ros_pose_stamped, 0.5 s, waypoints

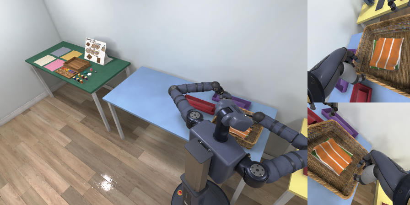R 470 48 208, -1 0 -100, 89 45 0, 12, tips 15 28 124, 15 66 126, 7 44 74, -10 40 66, -22 39 60. L 489 310 207, 0 0 -100, -87 49 0, 26, tips 15 -19 125, 15 -75 126, 6 -44 75, -10 -40 66, -22 -39 60. Base. Camera -512 -366 1336, 33 65 -69, 84 -54 -10
right_pose: {position: {x: 0.4699, y: 0.0476, z: 0.2081}, orientation: {x: -0.526, y: -0.850, z: 0.000, w: 0.003}}
right_gripper: {position: 0.0123}
right_thumb: {thumb_x: 0.0151, thumb_y: 0.0276, thumb_z: 0.1244}
right_index: {index_x: 0.0153, index_y: 0.0657, index_z: 0.1256}
right_middle: {middle_x: 0.0066, middle_y: 0.0440, middle_z: 0.0736}
right_ring: {ring_x: -0.0102, ring_y: 0.0405, ring_z: 0.0658}
right_little: {little_x: -0.0217, little_y: 0.0388, little_z: 0.0596}
left_pose: {position: {x: 0.4890, y: 0.3102, z: 0.2072}, orientation: {x: -0.505, y: 0.863, z: 0.002, w: 0.000}}
left_gripper: {position: 0.0259}
left_thumb: {thumb_x: 0.0151, thumb_y: -0.0186, thumb_z: 0.1245}
left_index: {index_x: 0.0153, index_y: -0.0754, index_z: 0.1256}
left_middle: {middle_x: 0.0065, middle_y: -0.0437, middle_z: 0.0746}
left_ring: {ring_x: -0.0101, ring_y: -0.0400, ring_z: 0.0659}
left_little: {little_x: -0.0215, little_y: -0.0388, little_z: 0.0598}
base: {forward: 0.0000, left: 0.0000, turn_left: 0.000}

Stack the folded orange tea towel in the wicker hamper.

right_pose: {position: {x: 0.4697, y: 0.0364, z: 0.2158}, orientation: {x: -0.541, y: -0.841, z: 0.000, w: 0.003}}
right_gripper: {position: 0.0325}
right_thumb: {thumb_x: 0.0151, thumb_y: 0.0116, thumb_z: 0.1244}
right_index: {index_x: 0.0153, index_y: 0.0827, index_z: 0.1256}
right_middle: {middle_x: 0.0065, middle_y: 0.0442, middle_z: 0.0737}
right_ring: {ring_x: -0.0101, ring_y: 0.0400, ring_z: 0.0661}
right_little: {little_x: -0.0214, little_y: 0.0388, little_z: 0.0597}
left_pose: {position: {x: 0.4814, y: 0.3139, z: 0.2150}, orientation: {x: -0.520, y: 0.854, z: 0.002, w: 0.000}}
left_gripper: {position: 0.0457}
left_thumb: {thumb_x: 0.0151, thumb_y: -0.0026, thumb_z: 0.1245}
left_index: {index_x: 0.0153, index_y: -0.0913, index_z: 0.1256}
left_middle: {middle_x: 0.0065, middle_y: -0.0438, middle_z: 0.0746}
left_ring: {ring_x: -0.0101, ring_y: -0.0400, ring_z: 0.0660}
left_little: {little_x: -0.0213, little_y: -0.0389, little_z: 0.0599}
